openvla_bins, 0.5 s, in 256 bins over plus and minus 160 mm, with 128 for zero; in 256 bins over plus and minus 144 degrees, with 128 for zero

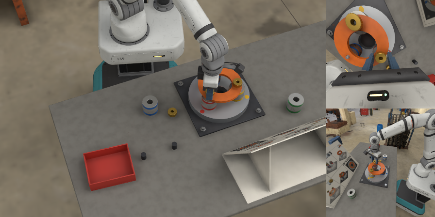R 159 -59 1796, 2 57 82, -14 82 -56, 39. Camera 1559, -2 -56 -83

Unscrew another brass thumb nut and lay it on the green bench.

128 128 128 128 128 127 0
